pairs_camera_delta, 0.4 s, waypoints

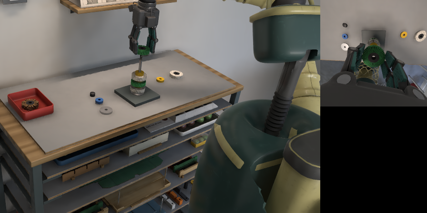R -65 -219 1381, -13 84 52, 88 -14 45, 55. Camera 756, 12 -85 -52

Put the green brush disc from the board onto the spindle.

position x=-2 y=+9 z=+5 grip=-6
